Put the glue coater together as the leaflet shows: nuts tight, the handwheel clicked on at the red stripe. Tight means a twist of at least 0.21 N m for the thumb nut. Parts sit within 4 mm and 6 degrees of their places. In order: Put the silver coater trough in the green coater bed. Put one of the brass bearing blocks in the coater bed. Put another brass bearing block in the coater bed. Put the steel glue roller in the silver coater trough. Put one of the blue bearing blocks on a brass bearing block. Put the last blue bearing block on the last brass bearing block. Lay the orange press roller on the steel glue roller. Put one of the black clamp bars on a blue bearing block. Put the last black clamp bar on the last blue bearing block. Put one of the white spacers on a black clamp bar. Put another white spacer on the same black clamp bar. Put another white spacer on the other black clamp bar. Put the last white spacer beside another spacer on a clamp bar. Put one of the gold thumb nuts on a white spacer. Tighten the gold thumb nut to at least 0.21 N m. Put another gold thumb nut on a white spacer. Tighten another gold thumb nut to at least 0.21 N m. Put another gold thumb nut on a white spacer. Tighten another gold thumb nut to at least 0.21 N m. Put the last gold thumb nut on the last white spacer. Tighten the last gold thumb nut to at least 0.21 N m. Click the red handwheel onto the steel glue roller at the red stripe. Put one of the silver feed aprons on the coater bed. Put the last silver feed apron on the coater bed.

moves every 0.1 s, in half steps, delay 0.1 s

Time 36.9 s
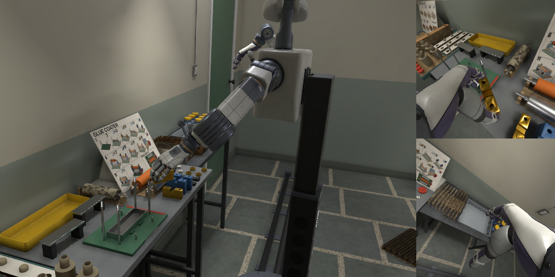C517 R551542730500600500408500540096t515488623i521606624m504606625r487607622l472604602e622558734 L461628564476591534582500557082t514499625i520403625m504402626r488408622l472407608e508556484

L490448496500536500500
L487452493500534500500
L485460487501534501500
L480464483501534501500
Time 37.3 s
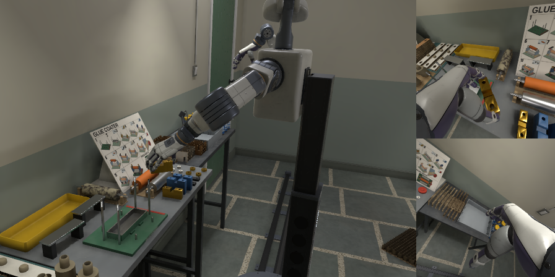C517 R551542730500600500408500540096t515488623i521606624m504606625r487607622l472604602e622558734 L459618563486591539594499534082t514500625i520403625m504402626r488408622l472407608e511540479

L476470476500534500500
L473476473500534500500
L472482469500534500500
L471486467500536500500
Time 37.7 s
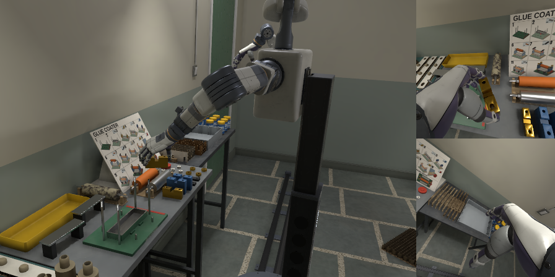C517 R551542730500600500408500540096t515488623i521606624m504606625r487607622l472604602e622558734 L454613559497591542600499510082t514499625i520403625m504402626r488408622l472407608e515527477

L468490464500534500500
L468494464501532501500
L473494473501524501500e493480507
L482494481500516500500e489482508
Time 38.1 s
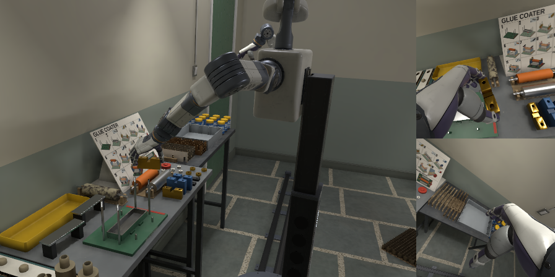C517 R551542730500600500408500540096t515488623i521606624m504606625r487607622l472604602e622558734 L448613551507591541599499485082t514499625i520403625m504402626r488408622l472407608e514521478

L486494483500514500500e476466518
L486496480500512500500e459442535
L485500479500512503500e436422560
L483506491500514503500e416422582
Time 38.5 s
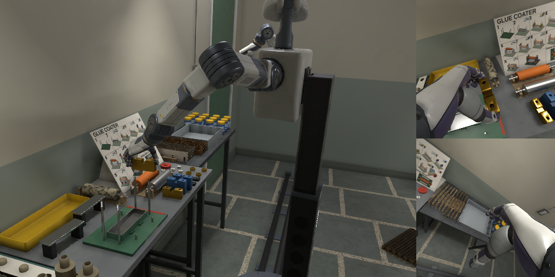C517 R551542730500600500408500540096t515488623i521606624m504606625r487607622l472604602e622558734 L445613547511591541597499476082t514499625i520403625m504402626r488408622l472407608e506510485

L491518506501512499500e430464563
L494528506e464510524
L499524496e492526497
L501516493e501522493
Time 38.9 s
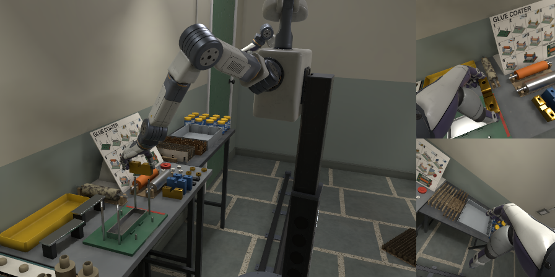C517 R551542731500600500408500540096t515488623i521606624m504606625r487607622l472604602e622558734 L442618547513591540595499470082t514499625i520403625m504402626r488408622l472407608e497508493

Le501512496
L503498500e501504499
Le500498500
hold
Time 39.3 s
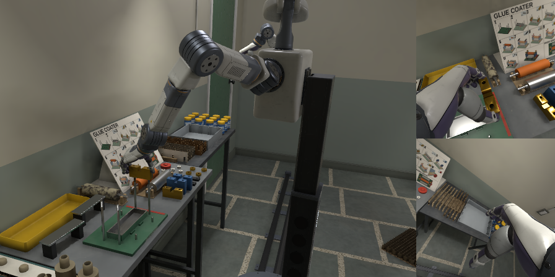C517 R551542730500600500408500540096t515488623i521606624m504606625r487607622l472604602e622558734 L443619546513591540595500470082t514499625i520403625m504402626r488408622l472407608e497510492

hold
Lt504466498
hold
hold
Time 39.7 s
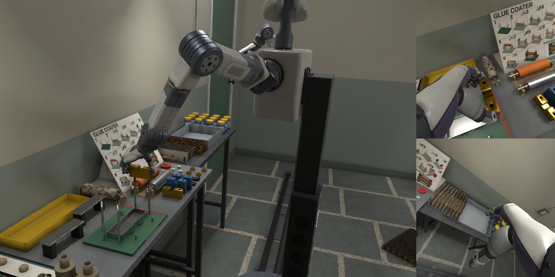C517 R551542730500600500408500540096t515488623i521606624m504606625r487607622l472604602e622558734 L443619546513591540595500470082t515499625i520403625m504402626r488408622l472407608e497510492

L501496501
hold
hold
hold
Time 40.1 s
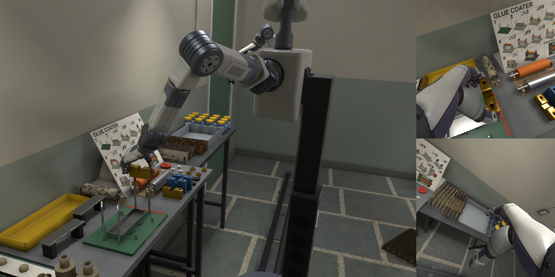C517 R551542730500600500408500540096t515488623i521606624m504606625r487607622l472604602e622558734 L443619546513591540595500470082t515499625i520403625m504402626r488408622l472407608e497510491

hold
L504496499501500501500
L506498497504502504500e507508493
L504500499e504510493
L504504499e500508497
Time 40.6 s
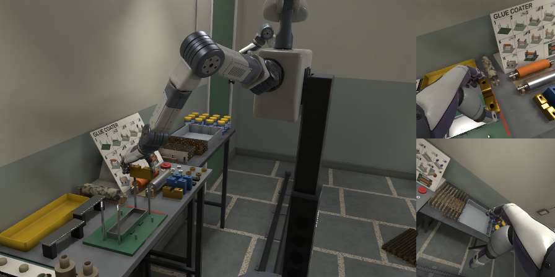C517 R551542730500600500408500540096t515488623i521606624m504606625r487607622l472604602e622558734 L443620546512590542595502469082t515499625i520403625m504402626r488408622l472407608e498511490

L501504499e499508499
L500506500e499510499
L500506500e500510497
L503506500e500510497
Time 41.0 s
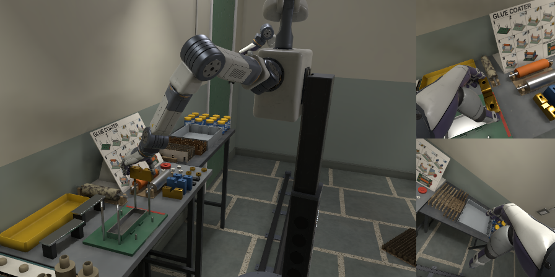C517 R551542730500600500408500540096t515488623i521606624m504606625r487607622l472604602e622558734 L443622546512590542595502469081t515499625i520403625m504402626r488408622l472407608e499514489

L501506499e499510499
L500506497e499510499
L501508499e500510500
L503508500e501512499
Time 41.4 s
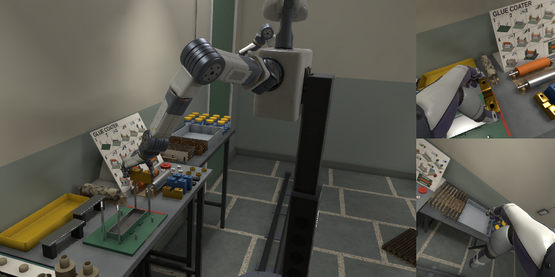C517 R551542730500600500408500540096t515488623i521606624m504606625r487607622l472604602e622558734 L443624546512590542595502469081t515499625i520403625m504402626r488408622l472407608e499516489

L503508500t502466498i500523501e500512497
L501506499e500510497
L501508499e499512499
L501496499
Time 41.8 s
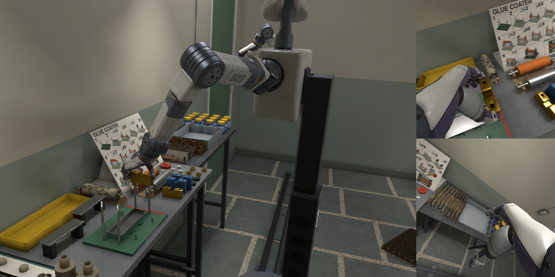C517 R551542730500600500408500540096t515488623i521606624m504606625r487607622l472604602e622558734 L443625546512590542595502469081t516499625i521403625m504402626r488408622l472407608e498518488

R499498501
L501490501
hold
hold
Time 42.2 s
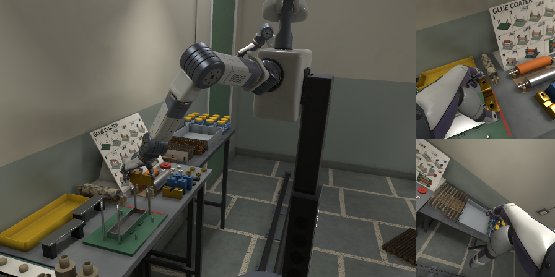C517 R551542730500600500408500540096t515488623i521606624m504606625r487607622l472604602e622558734 L443625546512590542595502469081t515499625i521403625m504402626r488408622l472407608e499518488

hold
L500502500
L500510503
R503500500 L500516503
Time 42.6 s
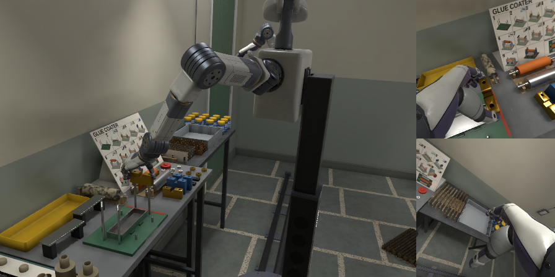C517 R551542730500600500408500540096t515488623i521606624m504606625r487607622l472604602e622558734 L443626546512590542595502469081t515499625i521403625m504402626r488408622l472407608e499519488

L500520503
L500526500
L500532500
L501536501e487528507
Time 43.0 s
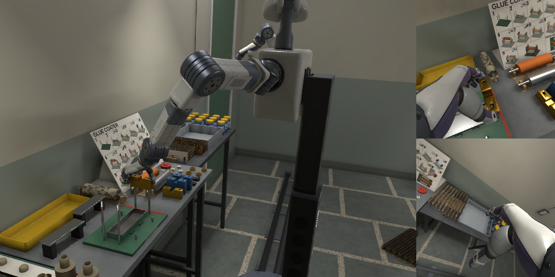C517 R551542730500600500408500540096t515488623i521606624m504606625r487607622l472604602e622558734 L443632546512590542595502469081t514499625i521403625m504402626r488408622l472407608e498525487

L503536503e439494552
L499522501e429472567
L497506500499500501500e458480543
Le491494511
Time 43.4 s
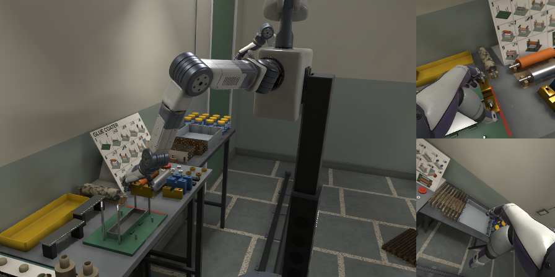C517 R551542730500600500408500540096t515488623i521606624m504606625r487607622l472604602e622558734 L443639546512590542595502469081t514499625i521403625m504402626r488408622l472407608e488523497

hold
L501494499
hold
hold
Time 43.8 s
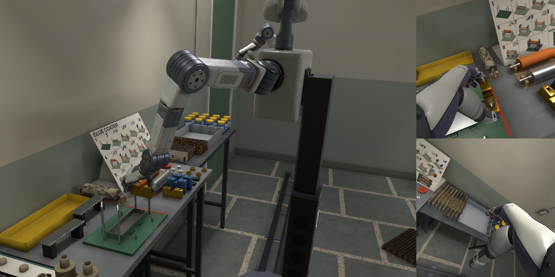C517 R551541730500600500408500540096t515488623i521606624m504606625r487607622l472604602e622558734 L443638546511590542595502469081t514499625i521403625m504402626r488408622l472407608e488523497

hold
hold
L500494500e493496507
Le491496508
